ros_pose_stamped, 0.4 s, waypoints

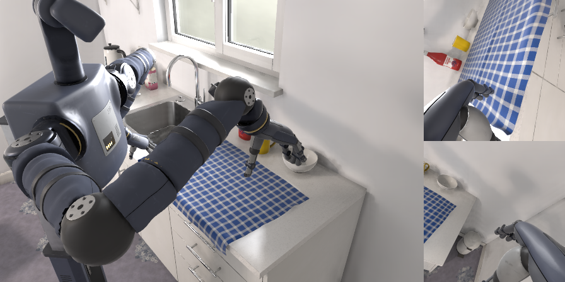R 550 -131 1355, 0 0 -100, 82 57 0, 96, tips 15 -12 123, 21 106 124, 4 106 125, -13 107 122, -28 104 102. L 27 462 945, -3 28 -96, -99 -10 0, 96, tips 15 12 123, 21 -105 125, 4 -106 125, -13 -107 121, -28 -104 102. Camera 498 -744 1789, -11 85 -52, 99 11 -3
right_pose: {position: {x: 0.5504, y: -0.1308, z: 1.3550}, orientation: {x: 0.462, y: 0.887, z: 0.001, w: 0.001}}
right_gripper: {position: 0.0960}
right_thumb: {thumb_x: 0.0150, thumb_y: -0.0120, thumb_z: 0.1231}
right_index: {index_x: 0.0211, index_y: 0.1056, index_z: 0.1242}
right_middle: {middle_x: 0.0040, middle_y: 0.1062, middle_z: 0.1253}
right_ring: {ring_x: -0.0125, ring_y: 0.1067, ring_z: 0.1216}
right_little: {little_x: -0.0282, little_y: 0.1044, little_z: 0.1022}
left_pose: {position: {x: 0.0267, y: 0.4622, z: 0.9448}, orientation: {x: -0.735, y: 0.663, z: 0.107, w: 0.095}}
left_gripper: {position: 0.0960}
left_thumb: {thumb_x: 0.0146, thumb_y: 0.0121, thumb_z: 0.1228}
left_index: {index_x: 0.0209, index_y: -0.1045, index_z: 0.1246}
left_middle: {middle_x: 0.0038, middle_y: -0.1064, middle_z: 0.1253}
left_ring: {ring_x: -0.0128, ring_y: -0.1067, ring_z: 0.1214}
left_little: {little_x: -0.0284, little_y: -0.1043, little_z: 0.1023}

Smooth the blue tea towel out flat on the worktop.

right_pose: {position: {x: 0.5404, y: -0.0433, z: 1.2299}, orientation: {x: 0.462, y: 0.887, z: 0.000, w: 0.000}}
left_pose: {position: {x: 0.0708, y: 0.4853, z: 0.9786}, orientation: {x: -0.780, y: 0.616, z: 0.084, w: 0.067}}
left_thumb: {thumb_x: 0.0146, thumb_y: 0.0123, thumb_z: 0.1227}
left_index: {index_x: 0.0209, index_y: -0.1063, index_z: 0.1239}
left_middle: {middle_x: 0.0039, middle_y: -0.1066, middle_z: 0.1252}
left_ring: {ring_x: -0.0128, ring_y: -0.1068, ring_z: 0.1214}
left_little: {little_x: -0.0283, little_y: -0.1039, little_z: 0.1022}
